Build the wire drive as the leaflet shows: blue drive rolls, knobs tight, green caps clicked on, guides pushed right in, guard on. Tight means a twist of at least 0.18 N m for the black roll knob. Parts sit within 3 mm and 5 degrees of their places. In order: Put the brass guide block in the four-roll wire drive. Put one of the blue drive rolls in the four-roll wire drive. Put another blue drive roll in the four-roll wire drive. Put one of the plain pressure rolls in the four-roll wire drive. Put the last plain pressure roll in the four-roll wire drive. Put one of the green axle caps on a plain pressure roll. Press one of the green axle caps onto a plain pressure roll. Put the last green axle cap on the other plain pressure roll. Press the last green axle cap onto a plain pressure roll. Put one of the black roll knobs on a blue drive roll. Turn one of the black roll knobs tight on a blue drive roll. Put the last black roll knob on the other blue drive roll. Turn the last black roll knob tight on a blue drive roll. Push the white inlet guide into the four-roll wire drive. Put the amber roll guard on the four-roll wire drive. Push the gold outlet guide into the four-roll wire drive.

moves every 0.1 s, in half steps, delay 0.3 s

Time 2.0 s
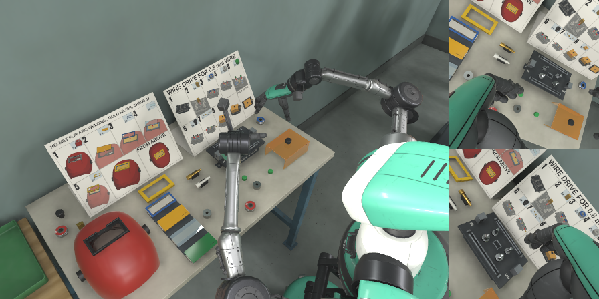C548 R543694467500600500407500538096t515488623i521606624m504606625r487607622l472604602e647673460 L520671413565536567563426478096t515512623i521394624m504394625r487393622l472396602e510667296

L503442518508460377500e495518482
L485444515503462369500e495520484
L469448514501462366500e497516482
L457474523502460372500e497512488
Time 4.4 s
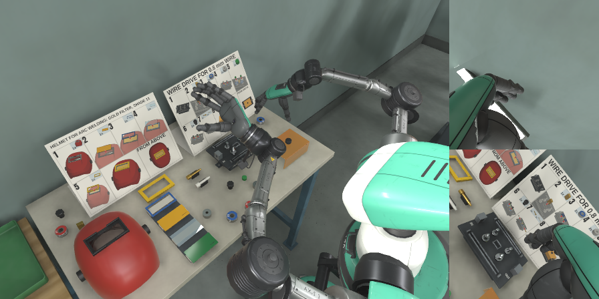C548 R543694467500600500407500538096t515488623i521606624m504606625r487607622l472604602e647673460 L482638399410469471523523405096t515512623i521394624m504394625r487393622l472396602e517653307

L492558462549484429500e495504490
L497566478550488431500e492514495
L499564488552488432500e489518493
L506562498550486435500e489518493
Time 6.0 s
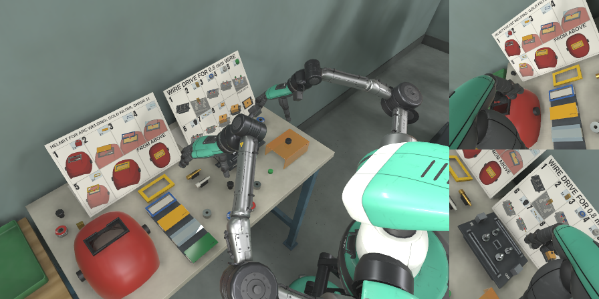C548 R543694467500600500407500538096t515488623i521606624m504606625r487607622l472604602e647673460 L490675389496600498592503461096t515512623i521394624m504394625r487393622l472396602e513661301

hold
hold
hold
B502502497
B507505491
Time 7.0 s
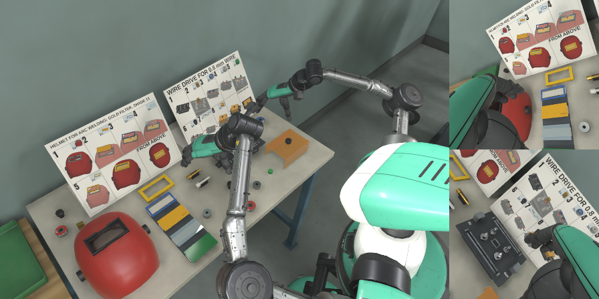C548 R544694468500600500409500541096t515488623i521606624m504606625r487607622l472604602e647673456 L489675392499600500591501459096t515512623i521394624m504394625r487393622l472396602e505662304

B537528449
B541530445
B542532442
B544533440
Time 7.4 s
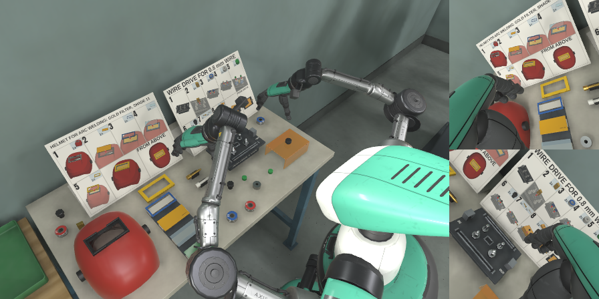C548 R545694471500600500414500551096t515488623i521606624m504606625r487607622l472604602e645673447 L481675402499600500586501449096t515512623i521394624m504394625r487393622l472396602e486662314

B544532440
B543532441
B541531444
B539529447
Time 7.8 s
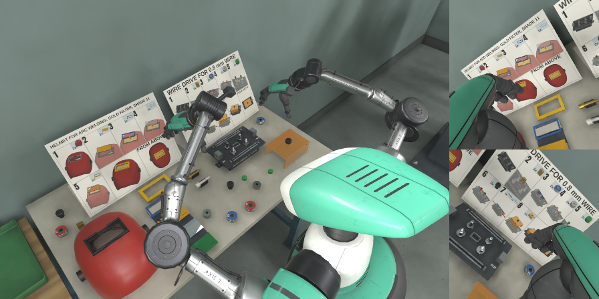C548 R547694476500600500424500565096t515488623i521606624m504606625r487607622l472604602e642673435 L472675418500600500576500435096t515512623i521394624m504394625r487393622l472396602e463662331

B536527452
B531524457
B526521464
B521516471
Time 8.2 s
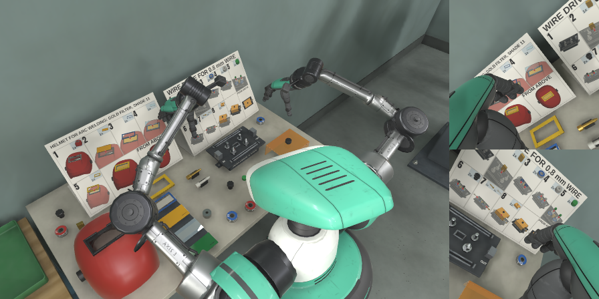C548 R549694480500600500435500576096t515488623i521606624m504606625r487607622l472604602e637673425 L467675435500600500565500424096t515512623i521394624m504394625r487393622l472396602e444662349

B515512479
B509507487
hold
hold
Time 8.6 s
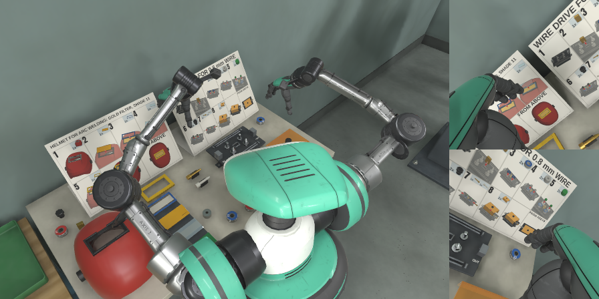C548 R551694482500600500443500582096t515488623i521606624m504606625r487607622l472604602e634673420 L464675446500600500557500418096t515512623i521394624m504394625r487393622l472396602e435662361

hold
hold
hold
hold
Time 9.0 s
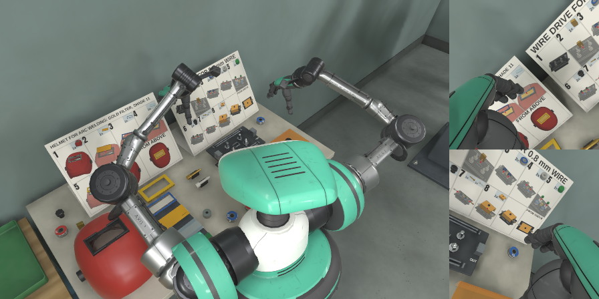C548 R552694483500600500444500583096t515488623i521606624m504606625r487607622l472604602e634673419 L465675447500600500556500417096t515512623i521394624m504394625r487393622l472396602e434662362

Lm500503500
Li498500500m500520498r500513501l500503502
Li496500500m500547483r500540494l502524507
Li495500500m502555459r502561468l506556494
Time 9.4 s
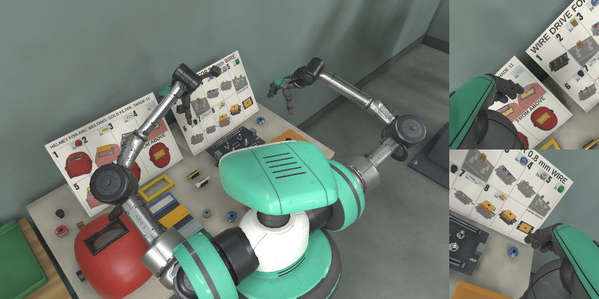C548 R552694483500600500444500583096t515488623i521606624m504606625r487607622l472604602e634673419 L464675447500600500556500417096t515512623i521394624m504394625r487393622l472396602e434662362

Lm503538455r503550451l507560465
Li498500500m502514468r502524458l504536454
Ll501509466
Lr500500494
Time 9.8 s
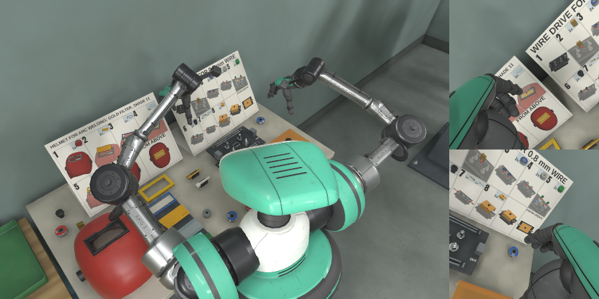C548 R552694483500600500444500583096t515488623i521606624m504606625r487607622l472604602e634673419 L465675447500600500556500417075t515512623i517395624m505450596r488449602l476440604e434662362

Lr500500495l501499495
R500502500 Lr501500498l501500498
R498508498498496500500 Lr500500498l501500499
R493520492498492502500 Lr500500498
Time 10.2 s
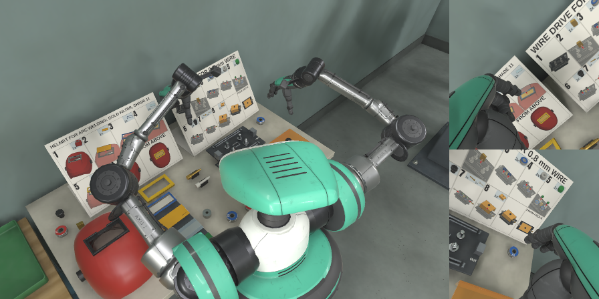C548 R552694483500600500444500583096t515488623i521606624m504606625r487607622l472604602e634673419 L465675447500600500556500417072t515512623i515394624m506456575r490461571l478462561e434662362

R485532489496486502500
R473542482496478504500e499538510 Lr500499499
R458550475494472504500 Lr500499499
R442550466496466504500
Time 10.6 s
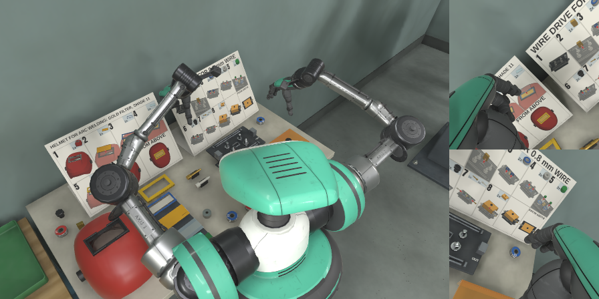C548 R551697482499600499441500581096t515488623i521606624m504606625r487607622l472604602e634678421 L465675447500600500556500417072t515512623i515394624m506456574r490461567l479461560e434662362

R429552457496460502500e474552536
R419546451500456502500e468548536
R412534446504452502500e460536539
R416532439504454500500e460530537
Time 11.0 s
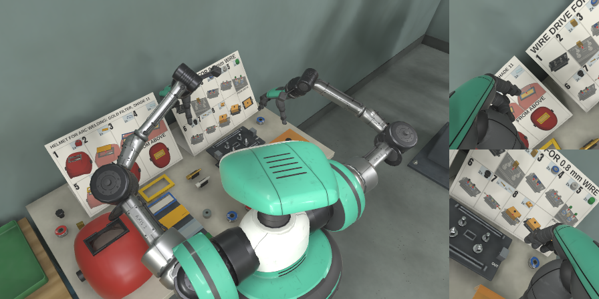C548 R541707476497600495425501566096t515488623i521606624m504606625r487607622l472604602e631687425 L465675447500600500556500417072t515512623i515394624m506456574r490460566l479461560e434662362

R424522441506458500500e462516533
R438518448506464500500e462510529
R453510459506472500500e469506522
R472506474504482500500e481502513
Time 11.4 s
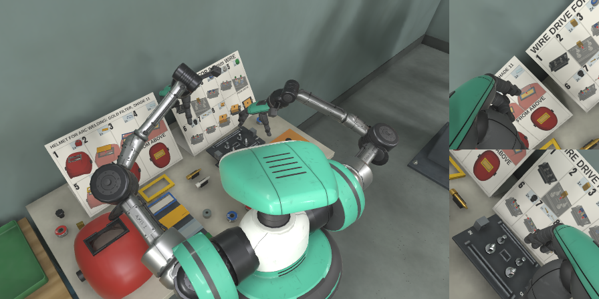C548 R525715465499600497408500539096t515488623i521606624m504606625r487607622l472604602e622693433 L465675447500600500556500417072t515512623i515394624m506456574r490460566l479461560e434662362

R487502487e494500504
hold
hold
hold
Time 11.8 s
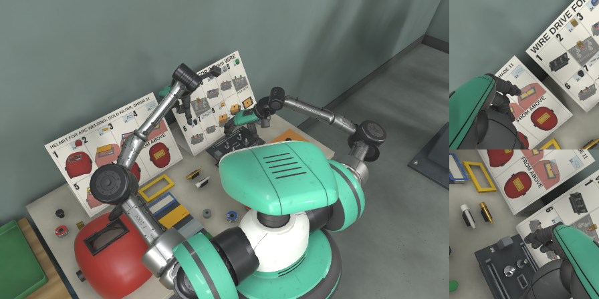C548 R516717458500600500403500522096t515488623i521606624m504606625r487607622l472604602e618694436 L465675447500600500556500417072t515512623i515394624m506456574r490460566l479461560e434662362

L475516482500514500500t500499500i500501500
L445536462500530500500t500494502i500506502
L416554443500542500500t500488501i500511501
L405560434500546498500t500485501i500515501
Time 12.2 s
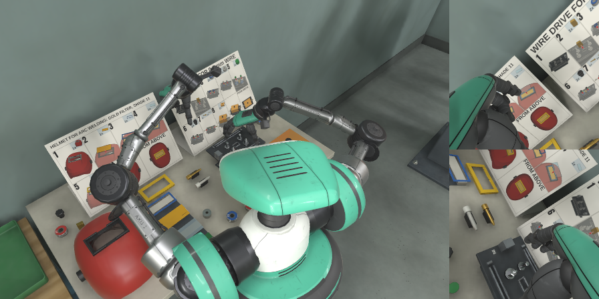C548 R516717458500600500403500522096t515488623i521606624m504606625r487607622l472604602e618694436 L465675447500600500556500417072t515512623i515394624m506456574r490460566l479461560e432663360

L401566432500548498500i500512500
L403566432500550500500t500490500i500511500e448560385
L403566434500550500500t500488500i500511500e462554386
L403564432500550500500t500494500i500504500e477546399
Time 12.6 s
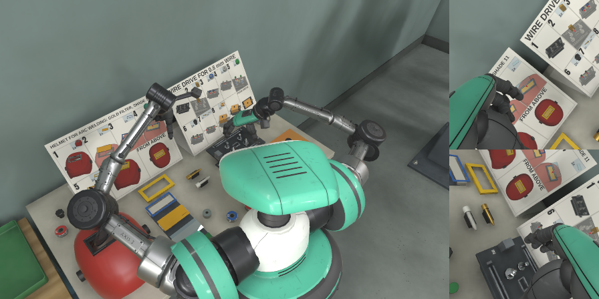C548 R516717458500600500403500522096t515488623i521606624m504606625r487607622l472604602e618694436 L448686436500600500529500404050t515498625i515409625m506456574r490460566l479461560e417677341

R500500500 L401564432498550500500t501482498i501516498m500500497r500500497l500499498e488540411
L401564434500550500500t500499500i500502500m500501500r500500499l500499500e495530422
L401568434500552498500t500498500i500504500
L401566434500552500500t499505500i499495500m500500501r500500501l500500501
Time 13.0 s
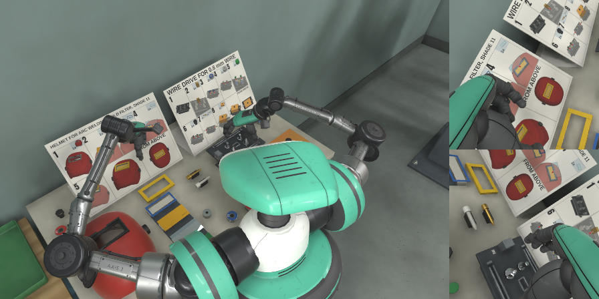C548 R516717458500600500403500522096t515488623i521606624m504606625r487607622l472604602e618694436 L428700422500600501494501400035t515487625i515419626m506456574r490460566l479461560e411686320

L401564434498550500500i499497500r500500501
L403566434498550500500
L403566434500552500500
L403564434500552500500
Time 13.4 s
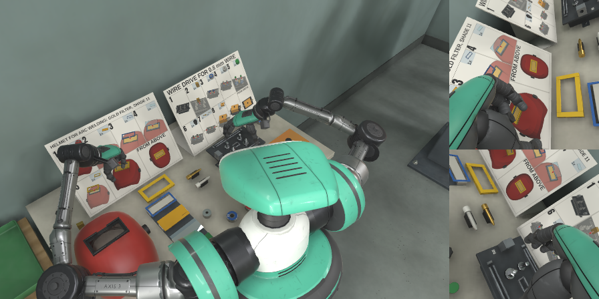C548 R516717458500600500403500522096t515488623i521606624m504606625r487607622l472604602e618694436 L408713409500600501460501408029t515484624i515424625m506457574r490460566l479461560e411692309

L405564434500550500500
L414564440498546500500e501504548
L447562451498532502500
L480552467498518504500
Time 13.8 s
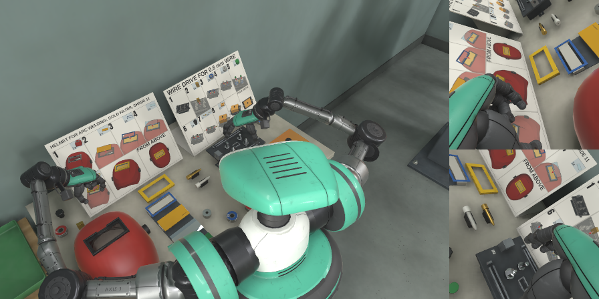C548 R516717458500600500403500522096t515488623i521606624m504606625r487607622l472604602e618694436 L388726395501600501431501428031t515485624i515422625m506456574r490460566l479461560e412695313

L499532482
L502510494
hold
hold
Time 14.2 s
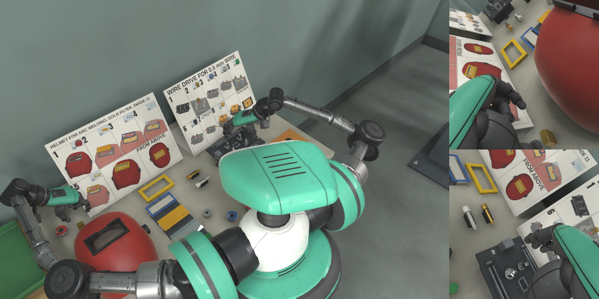C548 R516717458500600500403500522096t515488623i521606624m504606625r487607622l472604602e618694436 L378739386500600500418501443031t515485624i515422625m506456574r490460566l479461560e412697315

hold
hold
hold
L502498502
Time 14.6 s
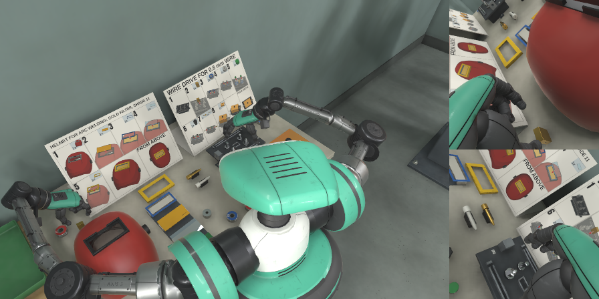C548 R516717458500600500403500522096t515488623i521606624m504606625r487607622l472604602e618694436 L378739386500600500418500443031t515485624i515422625m506456574r490460566l479461560e412697315

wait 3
L494512500t500494500i500506500
L488528501500500498500t500488500i500511500
L486542503t500488500i500512500
L488546503t500490500i501512500
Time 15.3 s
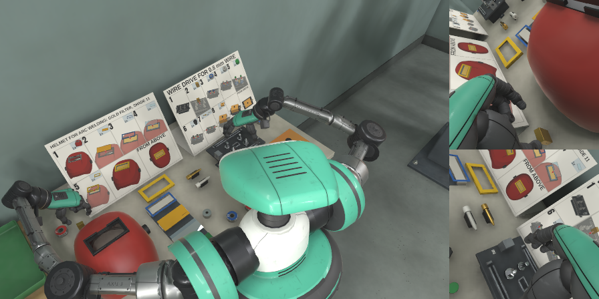C548 R516717458500600500403500522096t515488623i521606624m504606625r487607622l472604602e618694436 L378739387500600500418500443031t515485624i515422625m506456574r490460566l479461560e412697316

L494540500t500491500i500506500
L498530498t500498500i500506500
L500516500t500502500i500502500
Lt501495498i502509497m500500499r500500499l500500499
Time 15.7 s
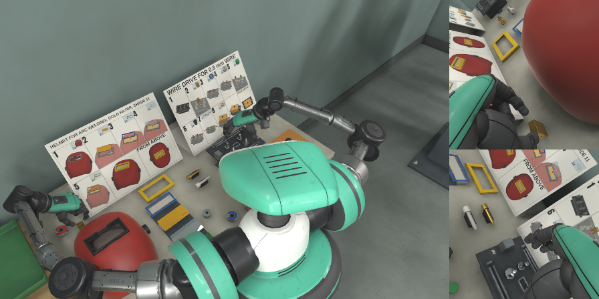C548 R516717458500600500403500522096t515488623i521606624m504606625r487607622l472604602e618694436 L376747387501600500418501443010t515471624i515436626m506456574r490460566l479461560e412700319

Lt501487496i502514495m500500497r500500497l500500497
Lt502482495i503516494l501500497
Li502515495m500500497r500500497
Lm500500497r500500497l501499498
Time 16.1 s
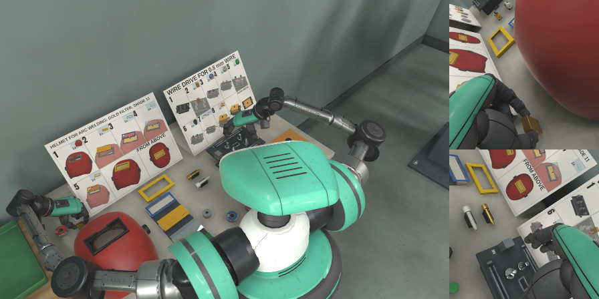C548 R516717458500600500403500522096t515488623i521606624m504606625r487607622l472604602e618694436 L376750387501600500418501443009t515472624i516439625m506456573r490460565l479461559e413701320

L502494500m500500497l500500498
L506470504m500500497r500500497l500500498
L515444511i503516494m500500497r500500497l500500498
L544436527500498500500
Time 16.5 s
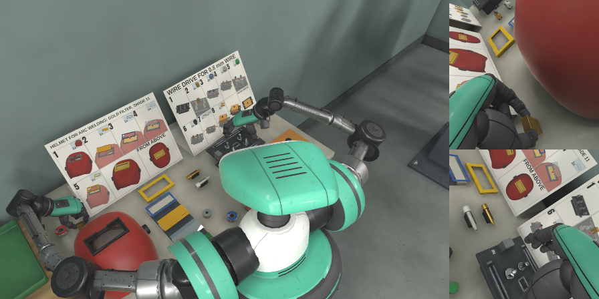C548 R516717458500600500403500522096t515488623i521606624m504606625r487607622l472604602e618694436 L376750387501600500418500443008t515470624i515439625m506456569r490460561l479460556e413701319

L573442541500496500500m500500497r500499498l500499498e498488472
L591448548500496500500e498490474
L594450552500496500500e499488486
L594452552500494500500m500499498r499499499l500499499
